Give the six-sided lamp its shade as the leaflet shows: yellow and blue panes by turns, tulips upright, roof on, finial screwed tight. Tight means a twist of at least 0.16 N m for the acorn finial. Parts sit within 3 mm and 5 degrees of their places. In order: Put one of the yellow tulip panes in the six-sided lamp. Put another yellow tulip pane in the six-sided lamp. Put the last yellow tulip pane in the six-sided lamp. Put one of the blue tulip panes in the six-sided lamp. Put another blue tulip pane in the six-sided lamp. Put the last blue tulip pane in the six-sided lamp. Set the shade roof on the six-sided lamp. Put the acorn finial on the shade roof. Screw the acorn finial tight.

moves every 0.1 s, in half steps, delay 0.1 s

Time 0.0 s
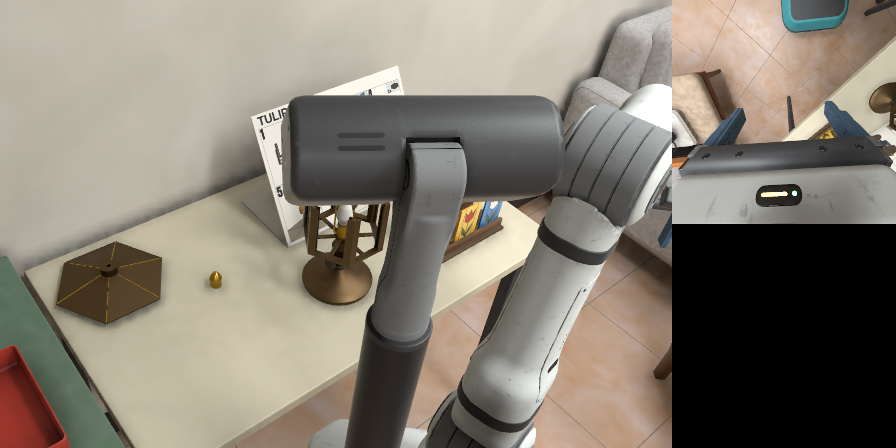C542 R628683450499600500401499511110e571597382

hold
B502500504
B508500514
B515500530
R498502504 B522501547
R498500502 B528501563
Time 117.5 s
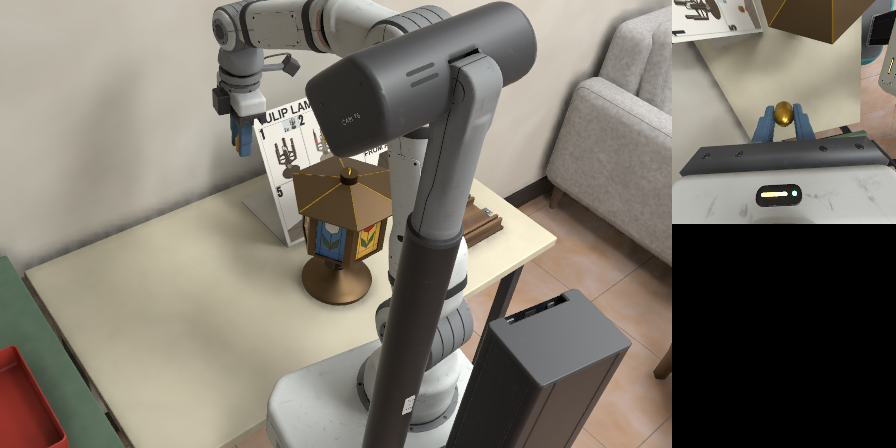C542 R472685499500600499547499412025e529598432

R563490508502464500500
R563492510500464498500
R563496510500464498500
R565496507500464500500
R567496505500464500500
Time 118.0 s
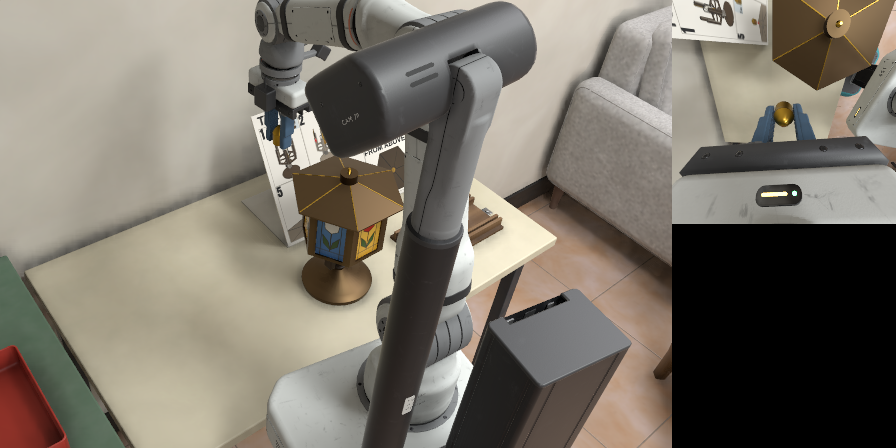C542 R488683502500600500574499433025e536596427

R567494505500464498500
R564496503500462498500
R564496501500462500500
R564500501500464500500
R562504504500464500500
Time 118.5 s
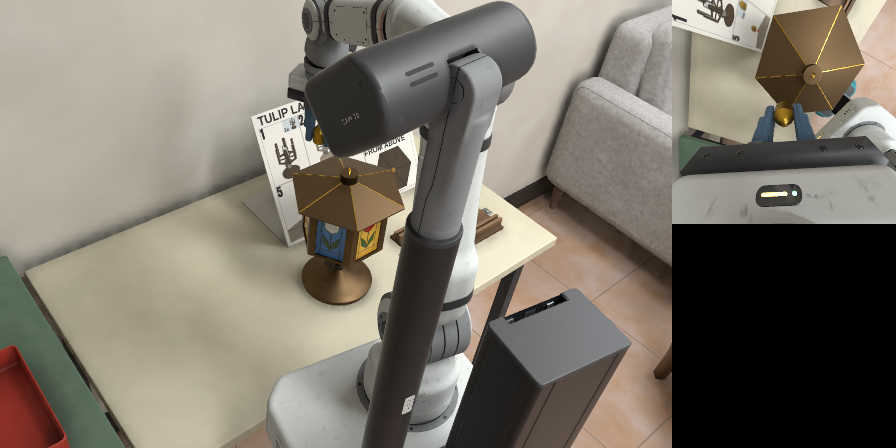C542 R507682503500600499593500463025e541595421

R555508506502466498500
R544512505502470498500
R528522502500476500500
R512528501500482500500
R504518500500490498500
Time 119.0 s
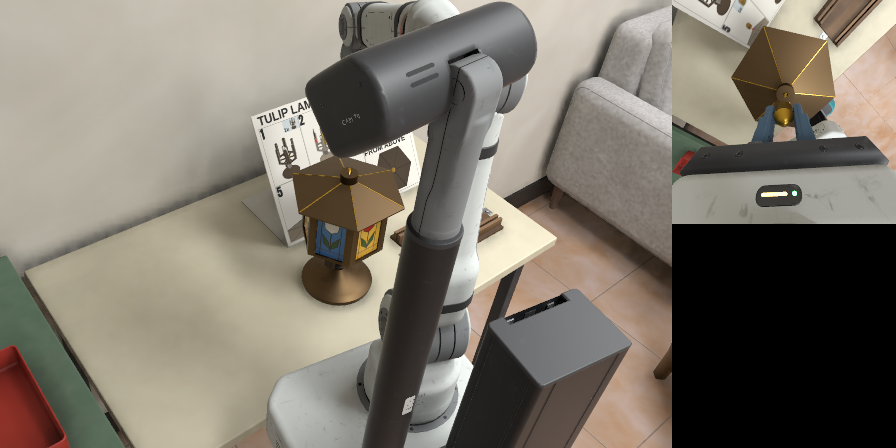C542 R520685504500600500600500492025e543595420

R500506498
hold
hold
R500502502
R500506502
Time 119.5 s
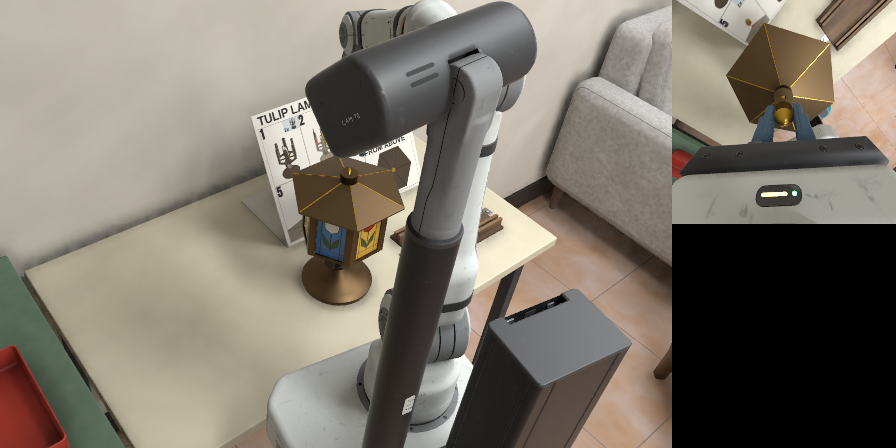C542 R520688504501600500600499496025e543595420

R500512502
R500514500
R498514500
R498516500
R500518500
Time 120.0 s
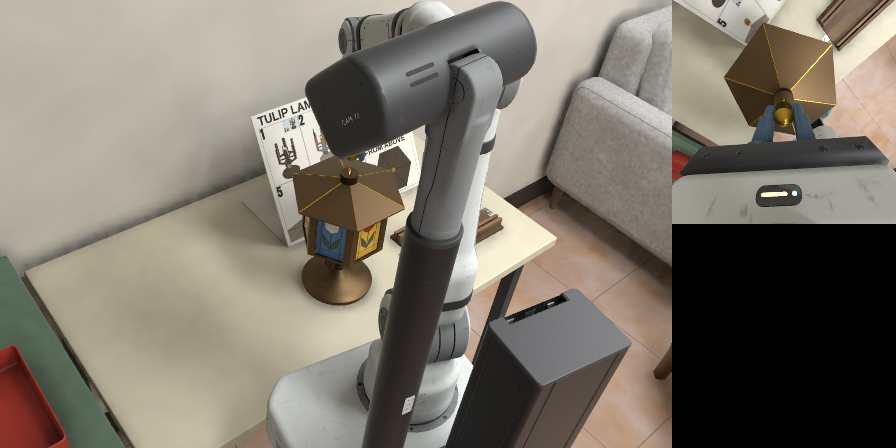C542 R520691504501600500600499496025e542595422

R500516498
R500512498
R500510500
hold
hold
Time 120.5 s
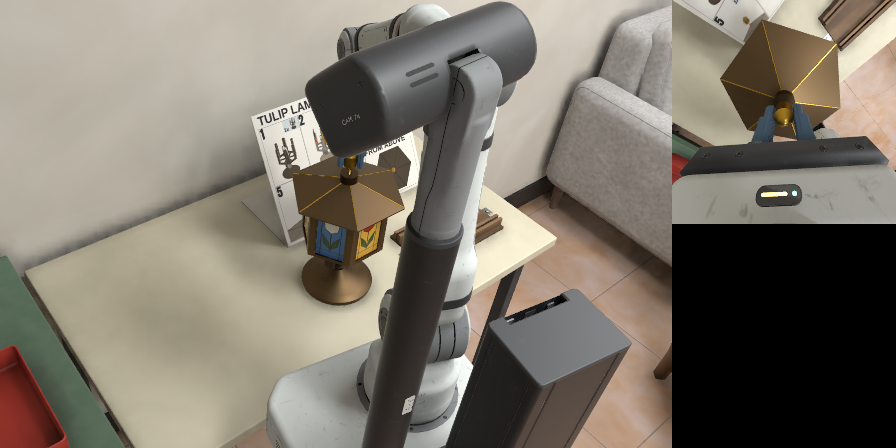C542 R520695504501600500600499496025e542595424

hold
R502500500
hold
R502502500
hold
R500504500
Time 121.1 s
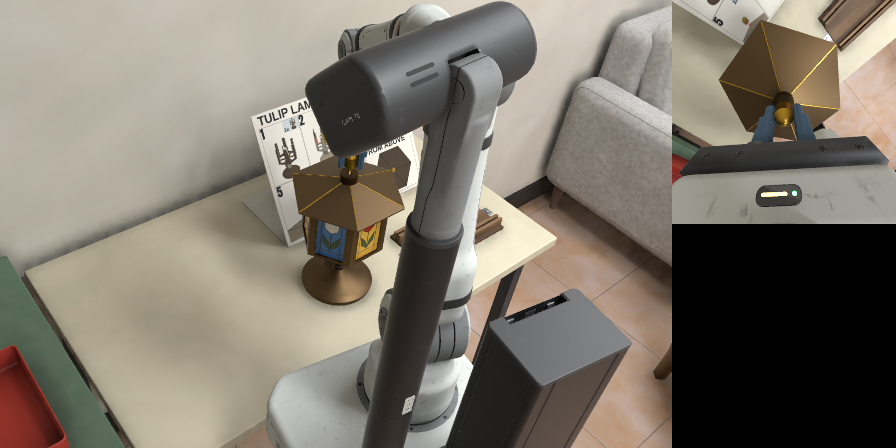C542 R520695504501600500600499496025e542595424

R500506500
hold
R500502500
R500502498
hold
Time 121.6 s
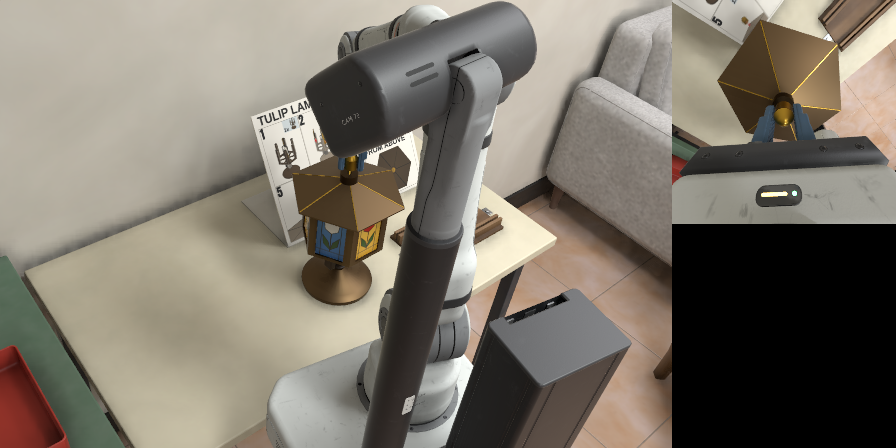C542 R520697504501600500600499496025e542595424

R498500500
R500500500
R500500500
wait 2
R500502500
hold
R502504500
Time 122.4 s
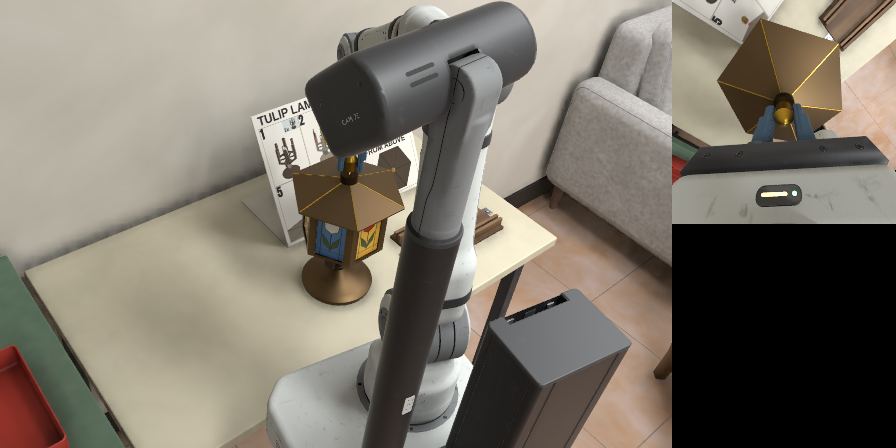C542 R520697504501600500600499496025e541595424

hold
hold
hold
hold
R500502502500508500500
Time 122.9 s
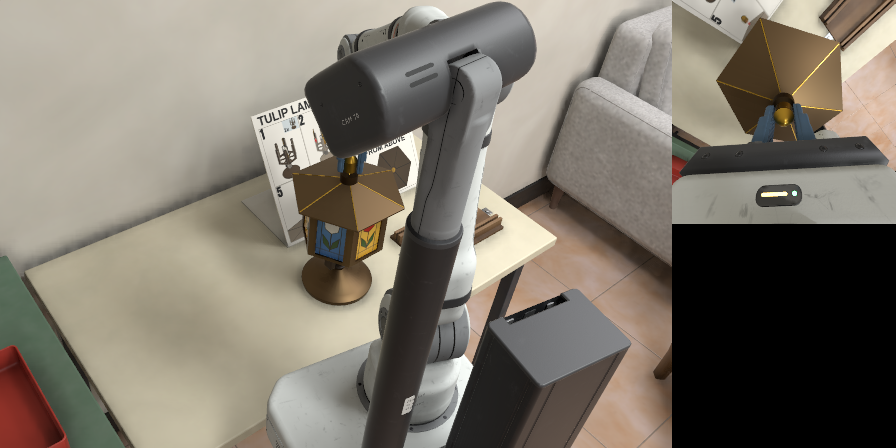C542 R520698504501600500600499496025e541595425

R500504502500520500500
R500502502500546500500
R502500502500572500500
R502498504502584500500
R502498504502586500500
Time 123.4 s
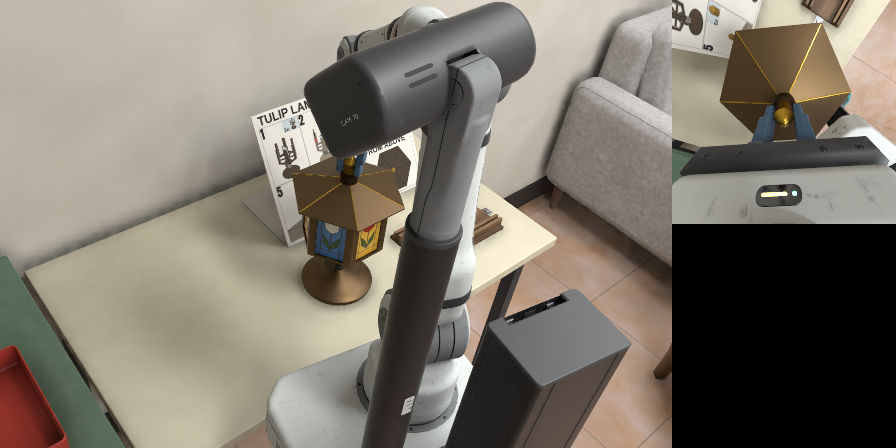C542 R520698504501600499586499449025e541595425

R504498502500588500500
R504498502500582500500
R504498502500550500500
R504498500500518500500
hold
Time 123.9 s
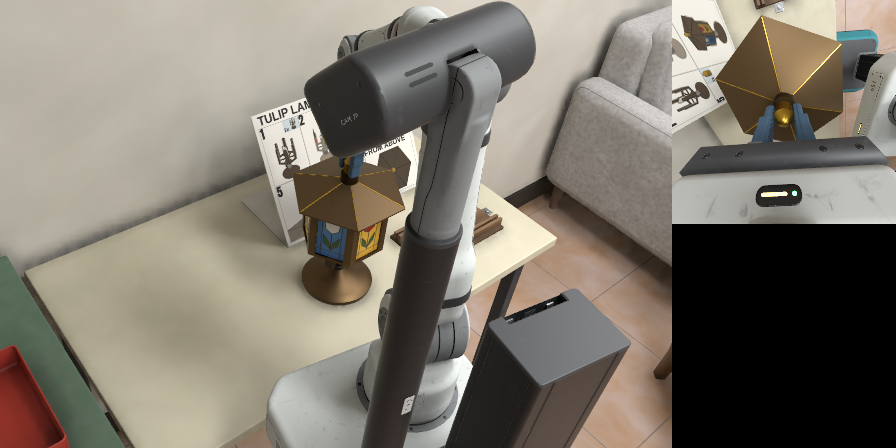C542 R520698504500600499548499412025e541596425

hold
R504498500500508498500
R504498500500520498500
R504498500500546500500
R504498502500572500500
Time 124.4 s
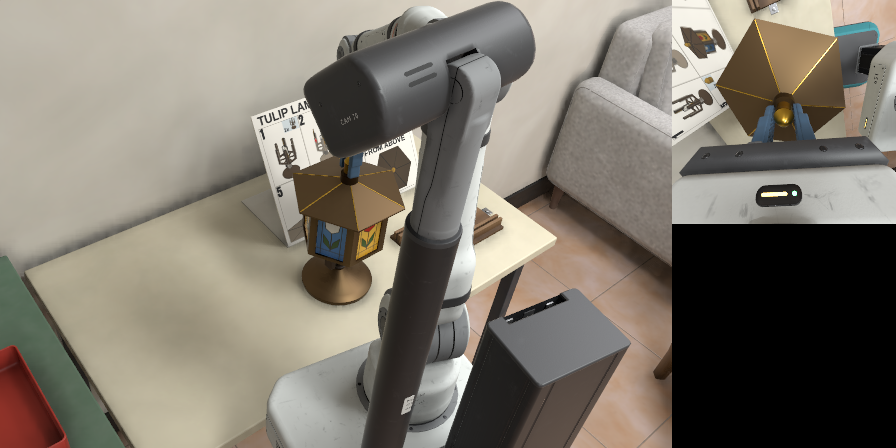C542 R520698504500600499537499407025e541595425

R504498500500586500500
R504498500500588500500
R504498498500586500500
R504498498500580500500
R504498498500552498500
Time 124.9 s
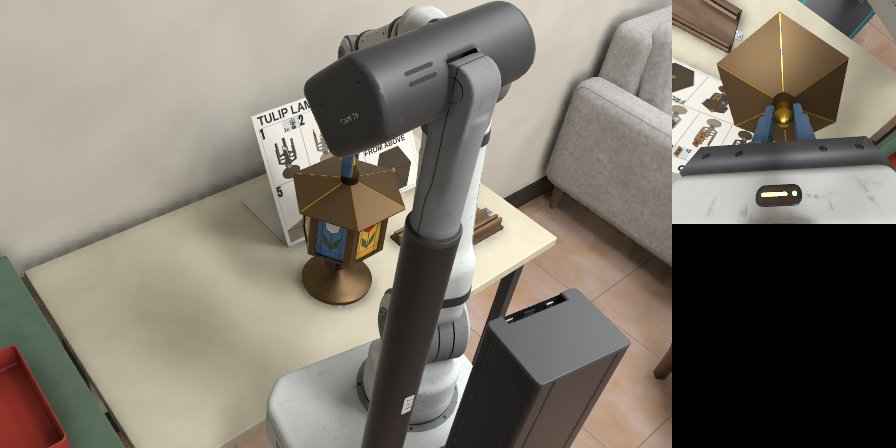C542 R519698504499600499454499411025e541595425

hold
hold
R504498498500500500500
R504498498500506500500
R504500500500532500500
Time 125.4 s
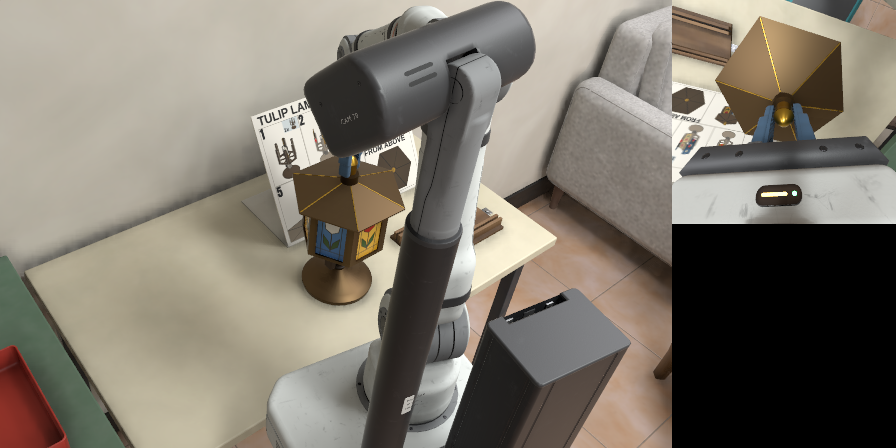C542 R519698504500600499446499416025e541596425

R504500500500560500500
R504500500500574500500
R504500500500578500500
R506500500500578500500
R506500500500572500500
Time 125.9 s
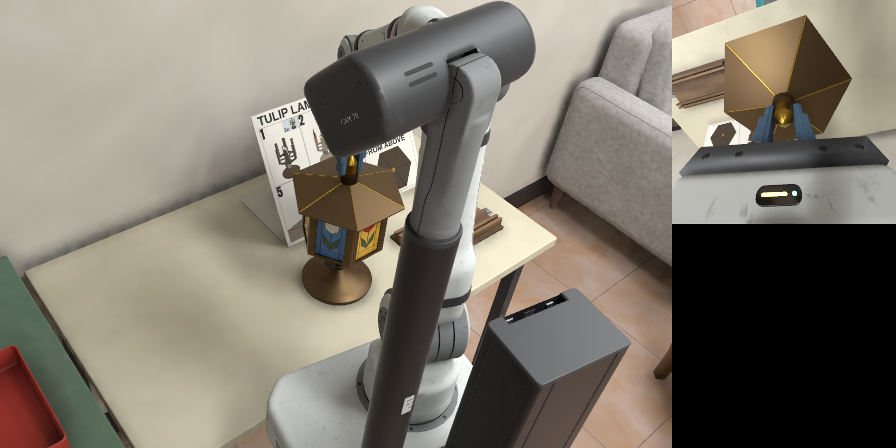C542 R519698505499600500408499460025e541596425

R504500500500546500500
hold
hold
hold
R504500498500532500500
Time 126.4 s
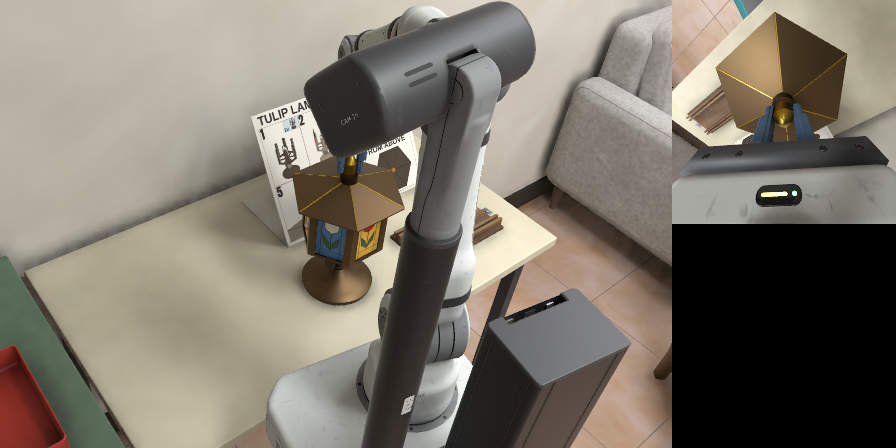C542 R519698505499600500401499486025e541596425

R504502498500566500500
R504500498498576500500
R504500498498576500500
R504500498500578500500
R504500498500574500500
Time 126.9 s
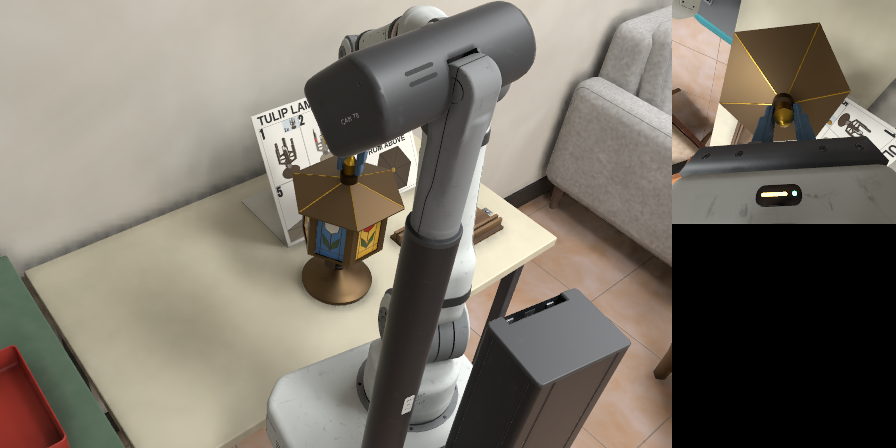C542 R520698505499600500410499544025e541596425

R502500498500546500500
R502500498
hold
hold
R502500498500524500500
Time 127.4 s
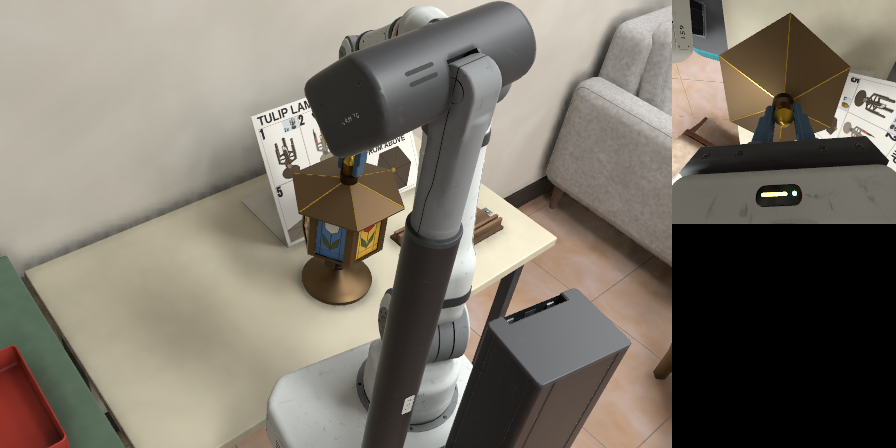C542 R520698505499600501426499567025e541596425

R502500498500550500500
R502500498500558500500
R502500498500558500500
R502500498500560500500
R502500500500556500500
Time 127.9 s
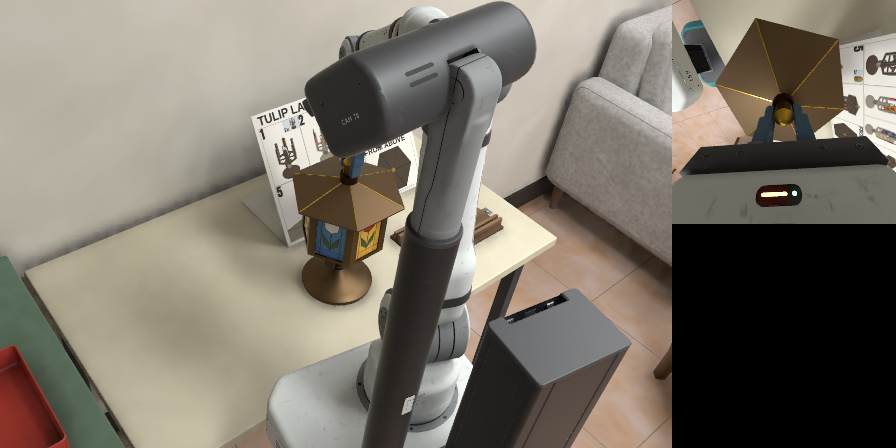C542 R520698505499600501463499593025e541595425

R502500500500534500500
hold
R500500500500502500500
hold
R500500500500506500500
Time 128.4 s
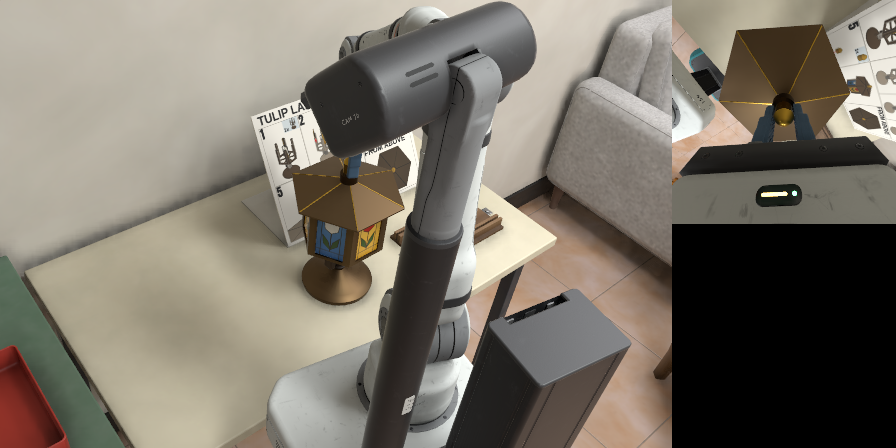C542 R520698505500600501483499598025e541595425

R500500500500536500500
R500502498500566500500
R500500500500580500500
R500500500500576500500
R500500500500548500500
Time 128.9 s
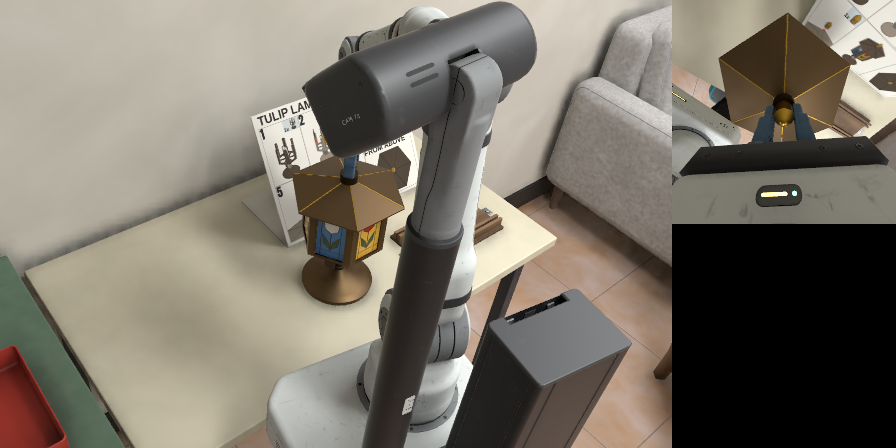C542 R520698505500600501531499595025e541595425

hold
hold
hold
R500500502500536500500
R500502502500570500500
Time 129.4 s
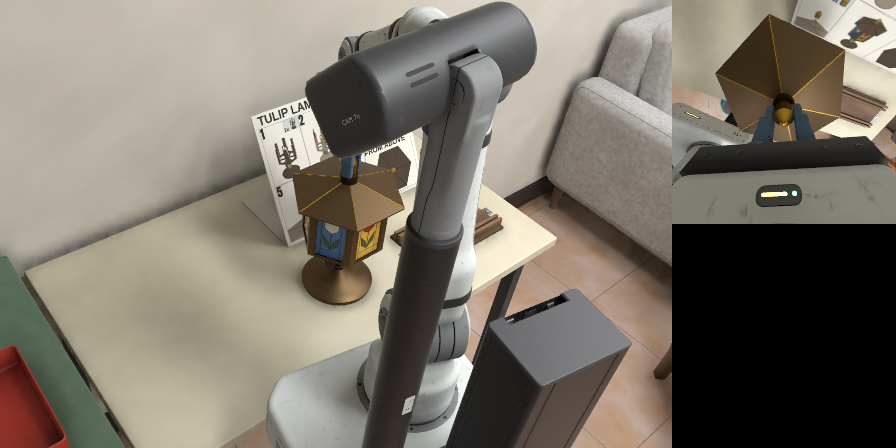C542 R520698504500600501547499588025e541595425

R500502502500582500500
R500502502500578500500
R500500504500548500500
R500500504500516500500
hold
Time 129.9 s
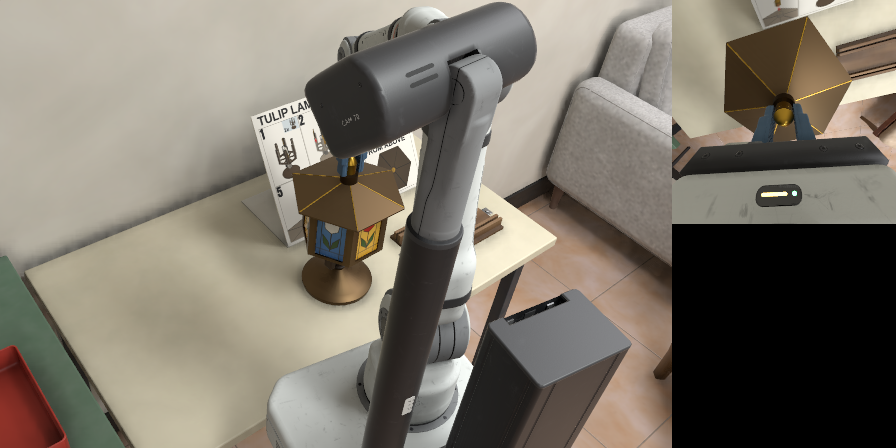C542 R520699504501600500588499547025e541595425

hold
R502500504500500500514
hold
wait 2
R498498500500490500500
R498498500500476500500
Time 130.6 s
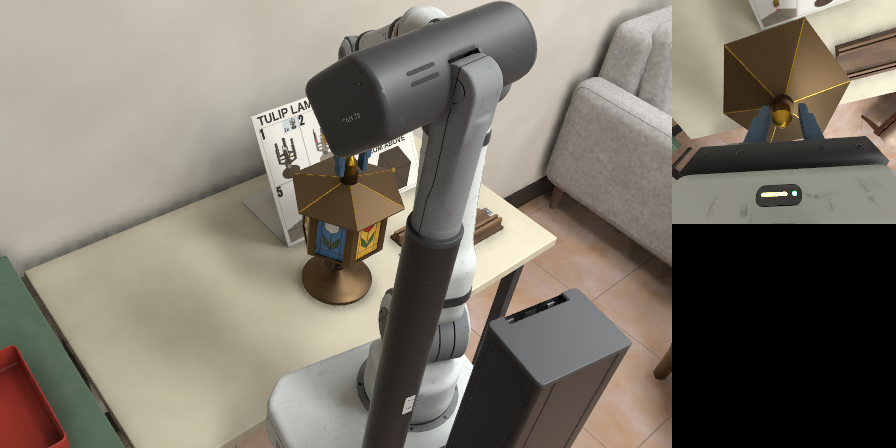C542 R521699505501600500588499547039e541596425

R500500500500446500500
R500500500500416500500
R500500498500402500500
R500498498500400500500
R500498498500400500500
